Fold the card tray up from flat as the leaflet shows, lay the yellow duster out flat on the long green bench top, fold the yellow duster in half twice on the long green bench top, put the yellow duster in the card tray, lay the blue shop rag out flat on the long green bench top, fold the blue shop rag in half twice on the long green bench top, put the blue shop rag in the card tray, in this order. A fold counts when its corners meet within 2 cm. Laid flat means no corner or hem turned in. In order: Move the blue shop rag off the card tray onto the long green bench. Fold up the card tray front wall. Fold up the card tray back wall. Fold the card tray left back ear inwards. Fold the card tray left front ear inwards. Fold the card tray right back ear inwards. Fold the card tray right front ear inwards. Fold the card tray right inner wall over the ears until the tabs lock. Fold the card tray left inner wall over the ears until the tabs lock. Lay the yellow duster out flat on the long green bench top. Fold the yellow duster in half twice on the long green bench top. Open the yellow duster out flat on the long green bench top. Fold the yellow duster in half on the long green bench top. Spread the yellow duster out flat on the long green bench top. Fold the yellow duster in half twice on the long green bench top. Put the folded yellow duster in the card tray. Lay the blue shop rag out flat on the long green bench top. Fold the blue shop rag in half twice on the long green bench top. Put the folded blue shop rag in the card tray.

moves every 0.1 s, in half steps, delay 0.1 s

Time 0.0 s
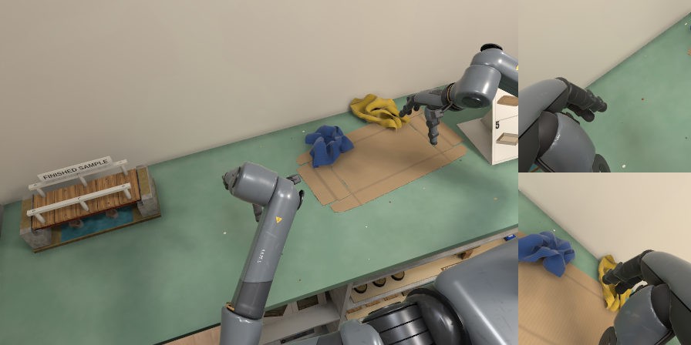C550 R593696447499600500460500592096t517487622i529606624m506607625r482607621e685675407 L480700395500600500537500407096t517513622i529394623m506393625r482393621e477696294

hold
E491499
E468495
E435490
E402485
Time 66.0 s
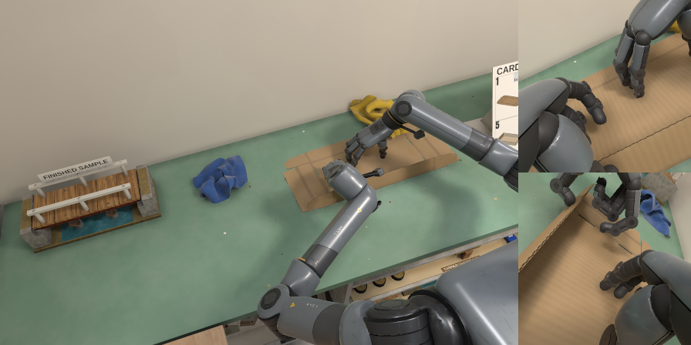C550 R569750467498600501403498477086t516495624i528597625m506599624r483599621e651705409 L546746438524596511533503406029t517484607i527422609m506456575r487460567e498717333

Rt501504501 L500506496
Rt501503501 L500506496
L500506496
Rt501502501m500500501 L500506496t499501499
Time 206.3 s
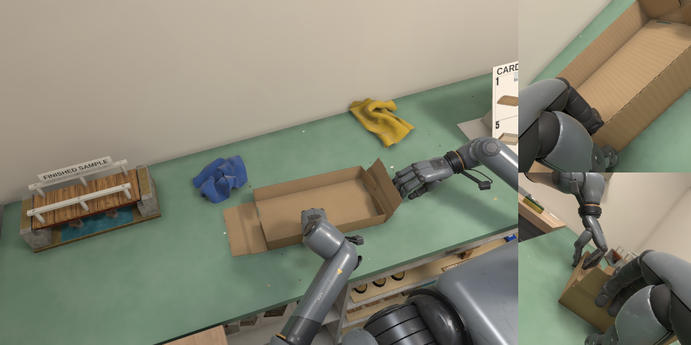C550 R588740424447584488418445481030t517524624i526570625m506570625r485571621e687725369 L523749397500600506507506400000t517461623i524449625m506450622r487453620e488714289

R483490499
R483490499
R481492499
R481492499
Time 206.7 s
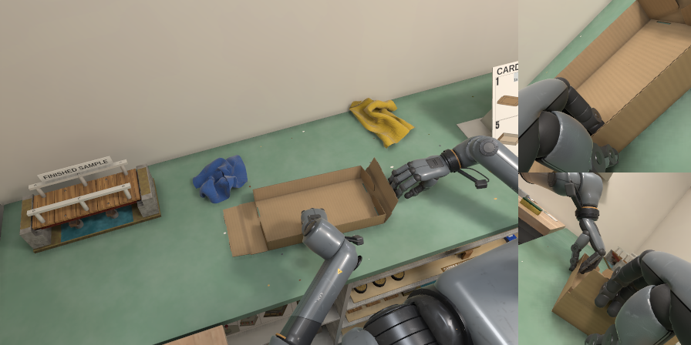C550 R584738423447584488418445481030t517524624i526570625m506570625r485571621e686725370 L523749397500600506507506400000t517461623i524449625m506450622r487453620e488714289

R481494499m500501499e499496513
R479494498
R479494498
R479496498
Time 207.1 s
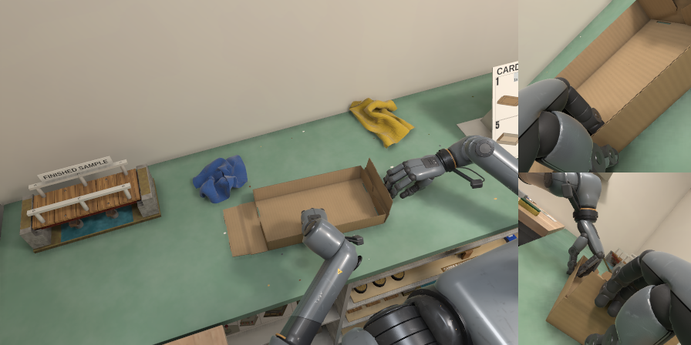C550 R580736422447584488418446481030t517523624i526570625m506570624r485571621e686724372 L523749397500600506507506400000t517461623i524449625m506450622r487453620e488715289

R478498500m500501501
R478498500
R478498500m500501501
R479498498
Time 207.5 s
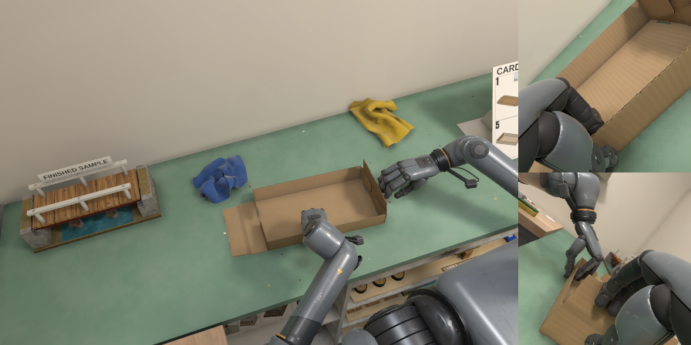C550 R576735421447584488418445481030t517523624i526570625m506571624r485571621e684725374 L523749397500600506507506400000t517461623i524449625m506450622r487453620e488715289

R479500498
R479504498
R479506498
R481510499
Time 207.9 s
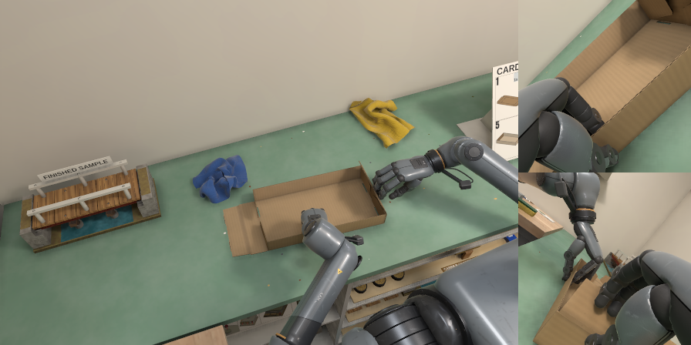C550 R572735420447584488418445481030t517523624i526569624m506570625r485571621e682725375 L523749397500600506507506400000t517461623i524449625m506450623r487453620e488715289

R481514499i500503501
R483518499
R483518499
R487516501i500503501
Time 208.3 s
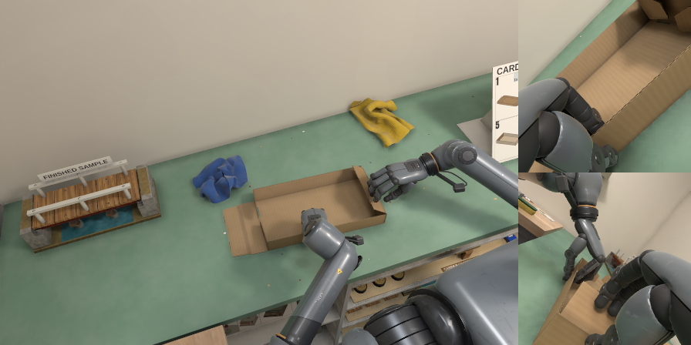C550 R569737419447584488418445481030t517523624i526569624m506571625r485571621e680726376 L523749397500600506507506400000t517461623i524449625m506450623r487453620e488715289

R489516500i500503500
R491514501
R493512501i500500499
Ri500499500
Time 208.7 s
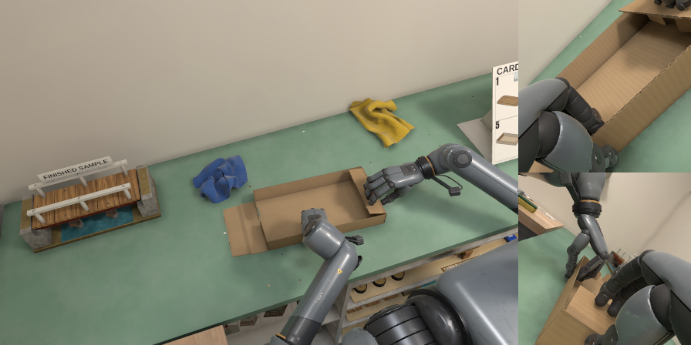C550 R567739419447584488419445481031t516523624i526572625m506570624r485571621e678727376 L523749397500600506507506400000t517461623i524449625m506450623r487453620e488715289

R497506503
Ri500499500
hold
Rt501500500
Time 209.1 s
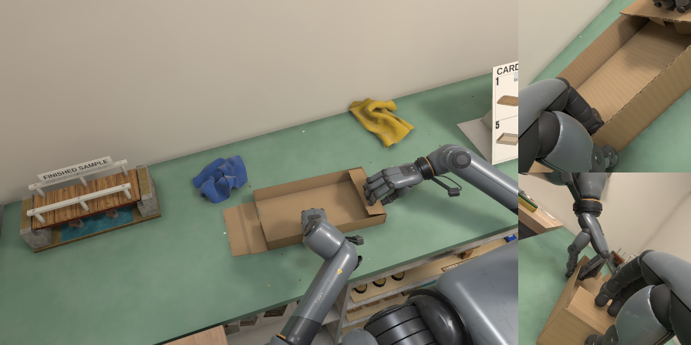C550 R567740419447584488419445481031t516523624i526571625m506570624r485571621e678727376 L523749397500600506507506400000t517461623i524449625m506450623r487453620e488715289

hold
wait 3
Rt500501500m500501501
hold
hold
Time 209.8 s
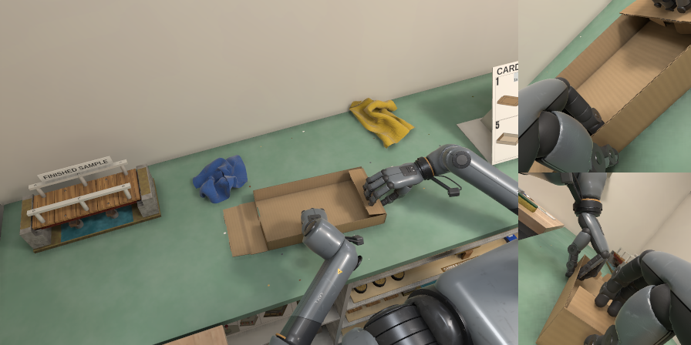C550 R567740419447584488419445481031t517522624i526570624m506571624r485571621e678727376 L523749397500600506507506400000t517461623i524449625m506450623r487453620e488715289

hold
R497506503500500496500
R495506502501500492500
R495508502503498488500t500501500
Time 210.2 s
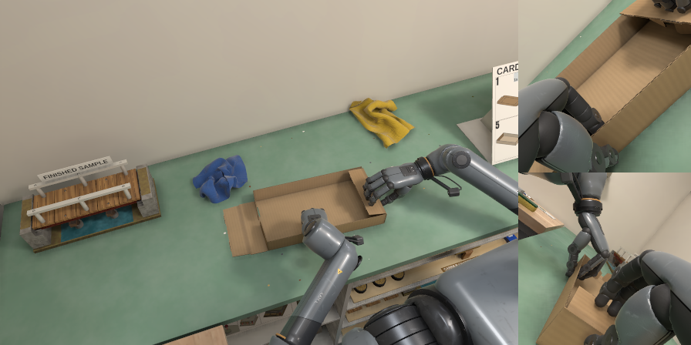C550 R567740419447584488418446481031t517523624i526570624m506571625r485571621e678727376 L523749397500600506507506400000t517461623i524449625m506450623r487453620e488715289

R493508501502498484500
R493508501502500484500
R493508501502500484500t500501500
R493510501502500484500
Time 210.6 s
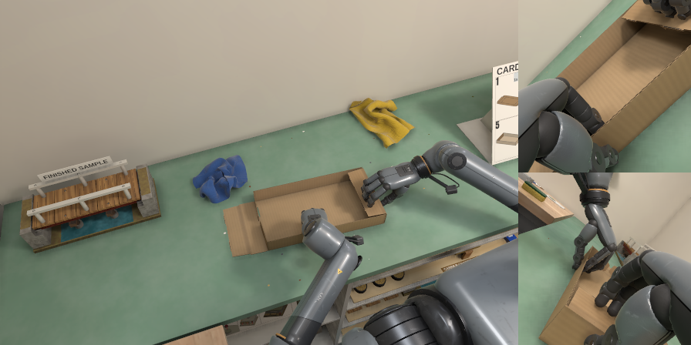C550 R566741419456589490413455479032t517523624i526570624m506571625r485571621e678725380 L523749397500600506507506400000t517461623i524449625m506450623r487453620e488715289

R493508501504500484500
R493508501504500484500t500502500m500499500
R495508502502500484500
R495510502502500484500
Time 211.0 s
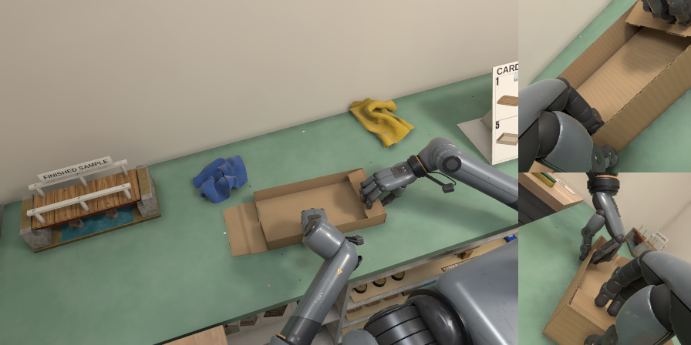C550 R566742419467594492409466478032t517522624i526570624m506571625r485571621e677723384 L523749397500600506507506400000t517461623i524449625m506450623r487453620e488715289

R493508501502500484500
R493508501502500484500
R493508501504500484500t500502499
R495508502504500484500
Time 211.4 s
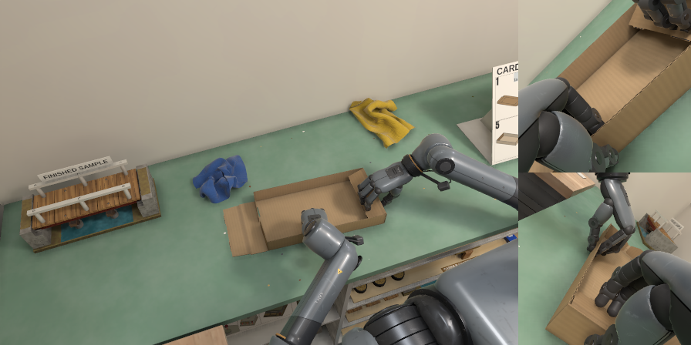C550 R565743419478597494405478477031t517523624i526570624m506570625r485571621e674721388 L523749397500600506507506400000t517461623i524449625m506450623r487453620e488715289

R495508502502500484500
R495508502502500486500
R495508502503500488500
R495508502502500490500
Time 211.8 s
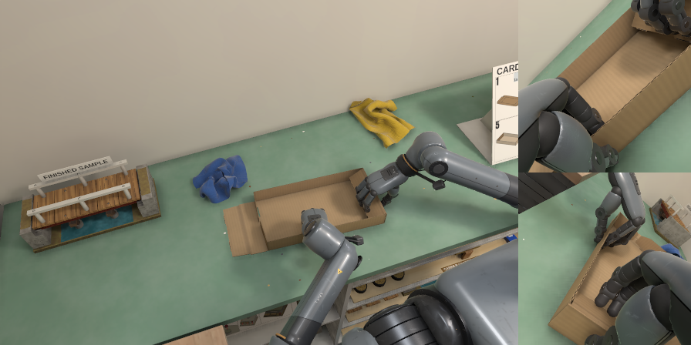C550 R565744419489599497403489477031t517523623i526570624m506570625r485571621e672719392 L523749397500600506507506400000t517461623i524449625m506450623r487453620e488715289

R495506502501500492500
hold
R497504501t501503500
hold
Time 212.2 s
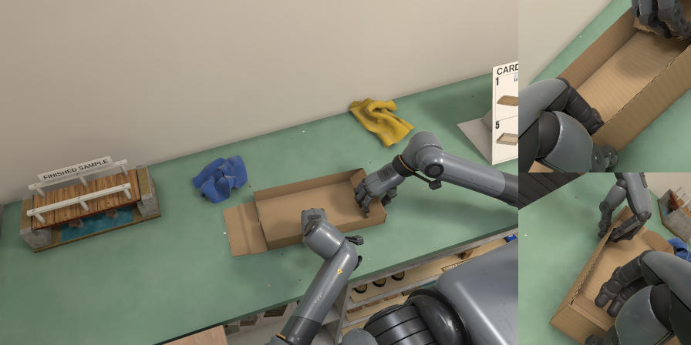C550 R565745419495600499403495477031t517522623i526570624m506570625r485571621e670718394 L523749397500600506507506400000t517461623i524449625m506450623r487453620e488715289

hold
Rm500500499
hold
Rt501503500
hold
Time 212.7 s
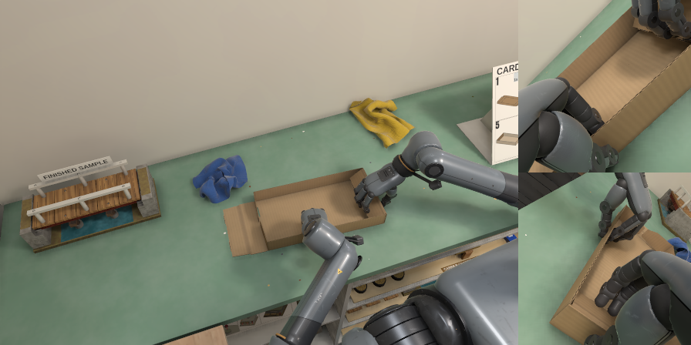C550 R565745419495600499403495477032t517523623i526571624m506571624r485571621e670718394 L523749397500600506507506400000t517461623i524449625m506450623r487453620e488715289

Rm500499500
hold
Rt500504500m500499501
hold
Rt500502500i500498500m500501500r500497500
R499504502t500501500i500496500r500495500
R501504503499500497500m500501500
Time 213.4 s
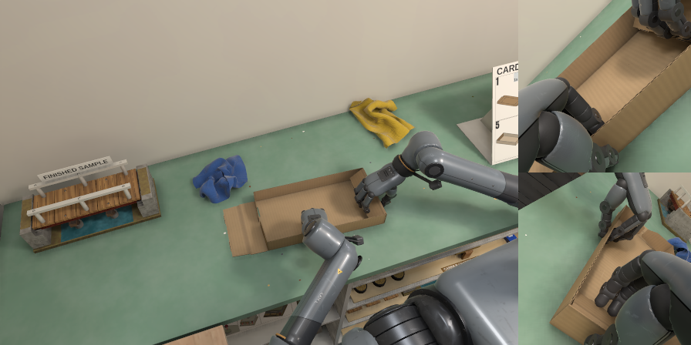C550 R565745419495600499403495477031t517523624i526570624m506571625r485570621e670718394 L523749397500600506507506400000t517461623i524449625m506450623r487453620e488715289

R503504503t501508498m500498499r500497500
R503504503501500498500m500498500
R503504503501500498500t501508499i500497499m500497500
Rt500505499i500496499r500498499
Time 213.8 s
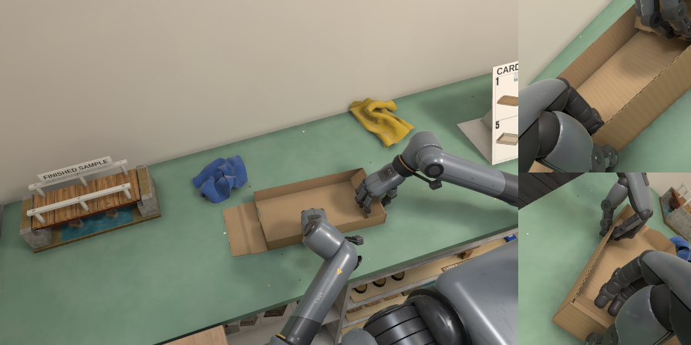C550 R566745419496600499403496477028t517526623i526569625m506571624r486567621e670718394 L523749397500600506507506400000t517461623i524449625m506450623r487453620e488715289

Rt500505499i500496499r500497499
Rt500506499i500495499m500497499
Rt501508499r500499500
R500502504t501509498i500495499r500499500
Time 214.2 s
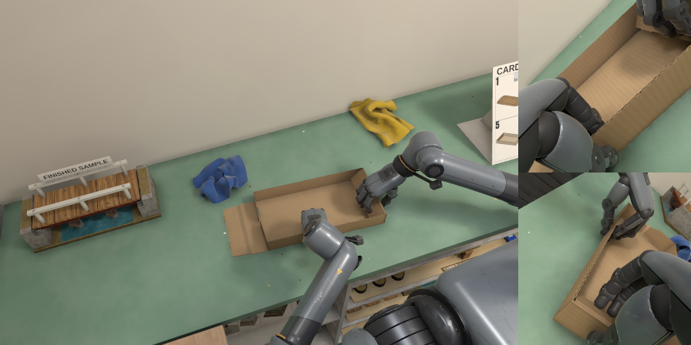C550 R566745419497600499403497477025t517527623i525568624m506569624r486565621e670718394 L523749397500600506507506400000t517461623i524449625m506450623r487453620e488715289

R503504503t501510498i500495499m500497500r500499500
R503504503t501511497i500494498
R503504503i499493498m500497499r500498500
Rt501510497i499492498m500496499
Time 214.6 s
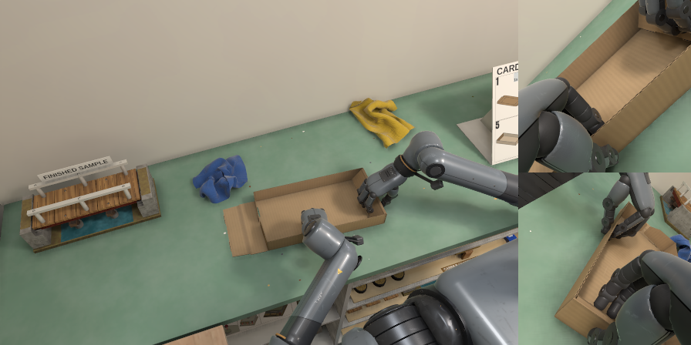C550 R567746419497600499403497477019t517531623i525566624m506567624r486565621e671718393 L523749397500600506507506400000t517461623i524449625m506450623r487453620e488715289

Rt501510498
R497502503t501511497i500493498r500498499
Rt502512497i500493498m500497499r500498499
Rt502513496i499492498m500497499
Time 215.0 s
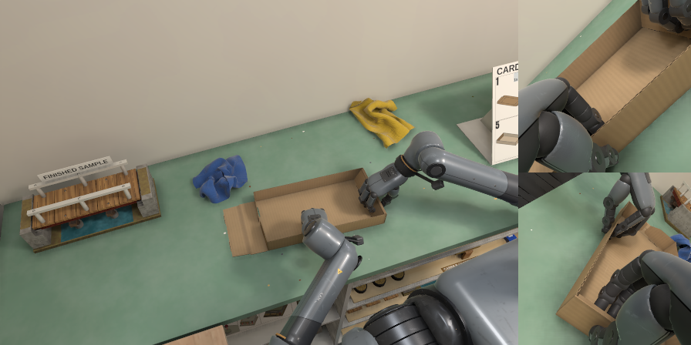C550 R567746419497600499403497477014t517533622i525563623m506564623r486563621e671718393 L523749397500600506507506400000t517461623i524449625m506450623r487453620e488715289

Rt502514496m500497499
Rt502515495i499492498m500497499
Rt502516495i499492498
Rt502518494i499491497m500497499r500499500
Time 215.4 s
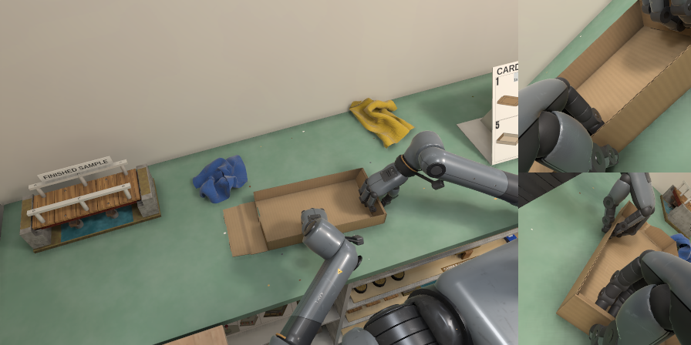C550 R568746419497600499403497477010t517534622i525560623m506561623r486562620e671718393 L523749397500600506507506400000t517461623i524449625m506450623r487453620e488715289

R499504502t502519493i499490496m500497499
R501504503t502520493i499489496m500496499
R501506503t502520493i499488496m500495499r500499500
R503506503t503521492r500498500
Rt503522491i499486495m500494498
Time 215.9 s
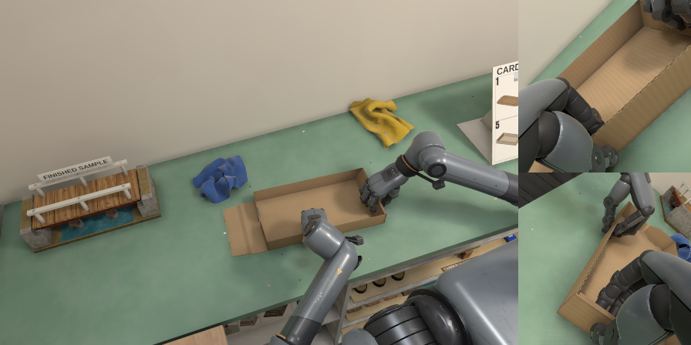C550 R568746419497600499403496477009t517536622i525561624m506562623r486561620e672718393 L523749397500600506507506400000t517461623i524449625m506450623r487453620e488715289

Rt503522491i499484494m500492497r500497499
hold
Rt503524490i499483494r500496499
Rt503525489m500492497
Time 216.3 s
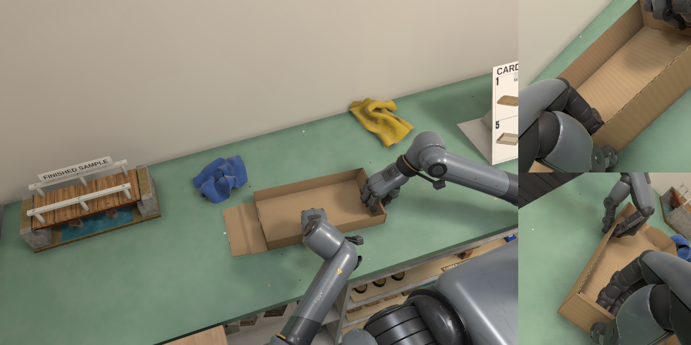C550 R568746419496600499403496477008t517536622i525561624m506561623r486561620e672718393 L523749397500600506507506400000t517461623i524449625m506450623r487453620e488715289

Rt504526488i499483493
Rt504527488i499482493m500492497r500496499
Rt504528488
Rt504529487
Rt504530486i499481492m500491497r500496498
hold
Rt505531485i498480491m500491496r500495498
Rt505532484m500490496
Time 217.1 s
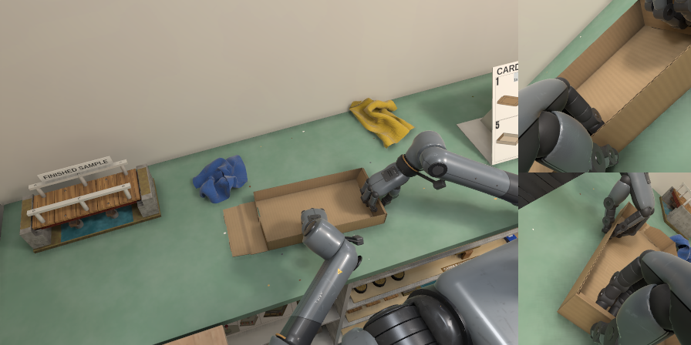C550 R568746419496600499403496477007t516537622i525560624m506561623r486560620e672718393 L523749397500600506507506400000t517461623i524449625m506450623r487453620e488715289

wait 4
R500506504499500502500
R500506504498500506500
R501506503497502507500
R501504503497502507500
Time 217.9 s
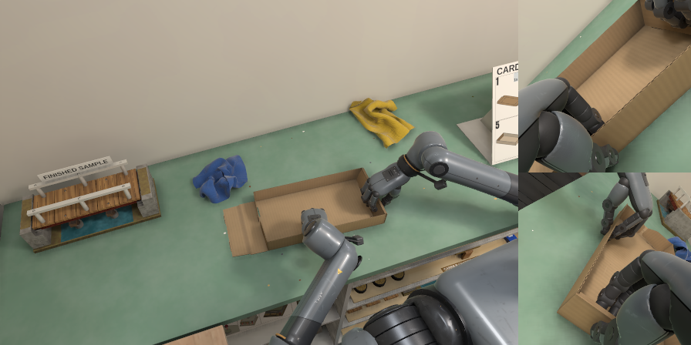C550 R568746419493600498403493477007t516537622i525560624m506560624r486560620e673718392 L523749397500600506507506400000t517461623i524449625m506450623r487453620e488715289

R500504504499500508500
R500504504498500510500
R500504504496500509500
R500504504497500507500
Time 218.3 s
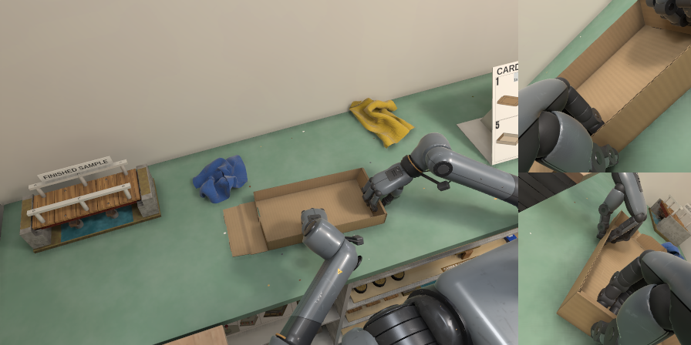C550 R568746419486599497404486477006t516537622i525560624m506560624r486560620e675719390 L523749397500600506507506400000t517461623i524449625m506450623r487453620e488715289

hold
R498502504499500502500t505530485m500490495r500494498
hold
hold
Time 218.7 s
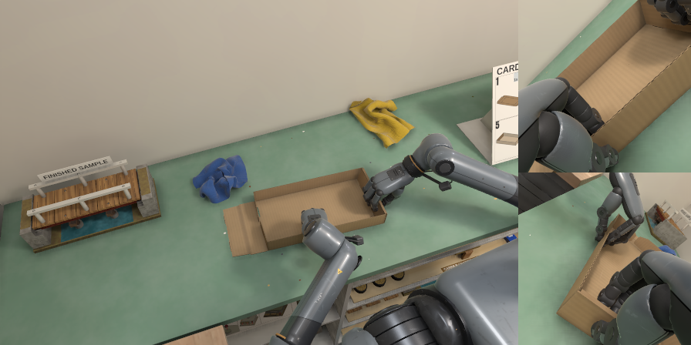C550 R569746419484599496404483477005t516538622i525559624m506560623r486560620e676720388 L523749397500600506507506400000t517461623i524449625m506450623r487453620e488715289

hold
Rt505529486i499483492m500493497r500495498
hold
hold
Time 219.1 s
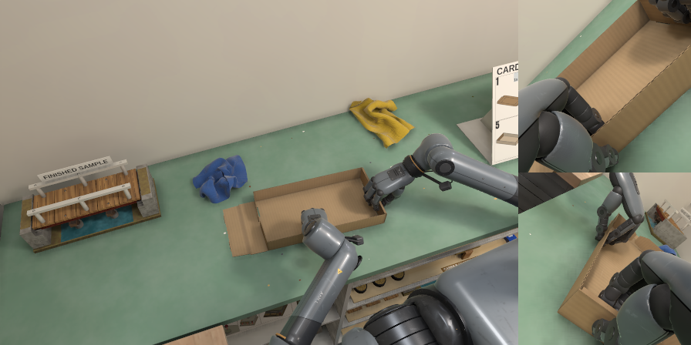C550 R569746420484599496404483477001t516540621i524556623m506557622r486558620e676720388 L523749397500600506507506400000t517461623i524449625m506450623r487453620e488715289

hold
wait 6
R496502500502502496500
R496502500502502490500
R496502500503500488500
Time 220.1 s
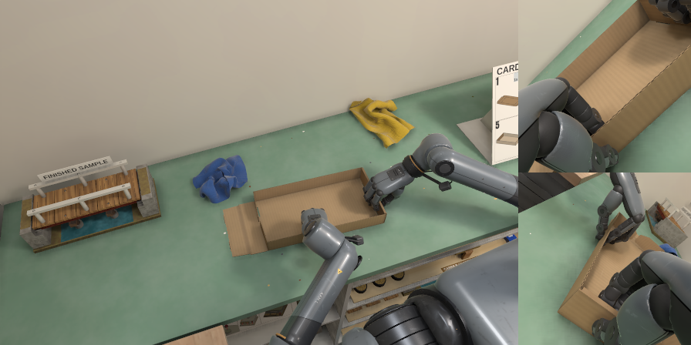C550 R569746420486599497404485478001t516540622i524556623m506557622r486558620e676720389 L523749397500600506507506400000t517461623i524449625m506450623r487453620e488715289

R497504501504500486500
R497504501504500486500
R497504501501500487500 L498522499
R497504501501500487500
